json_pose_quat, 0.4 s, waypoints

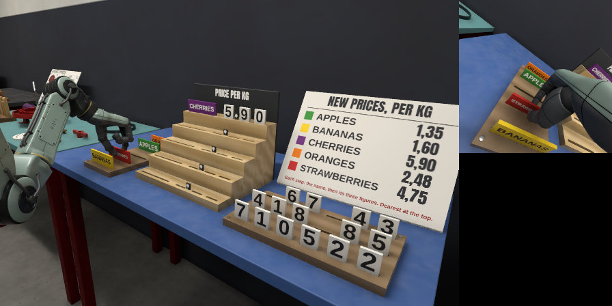R 451 371 55, 15 2 -99, 97 18 16, 6, tips 19 38 149, 21 74 150, 8 52 90, -13 49 80. Base. Camera 189 -633 369, 56 77 -31, 81 -58 2
{"arm": {"position": [0.451, 0.371, 0.055], "rotation": [0.052, 0.637, 0.767, 0.059], "gripper": 0.006, "thumb": [0.019, 0.038, 0.149], "index": [0.021, 0.074, 0.150], "middle": [0.008, 0.052, 0.090], "ring": [-0.013, 0.049, 0.080]}, "base": [0.000, 0.000, 0.000]}

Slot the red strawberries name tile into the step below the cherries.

{"arm": {"position": [0.450, 0.372, 0.051], "rotation": [0.050, 0.637, 0.767, 0.060], "gripper": 0.004, "thumb": [0.019, 0.041, 0.149], "index": [0.021, 0.072, 0.150], "middle": [0.008, 0.052, 0.089]}}
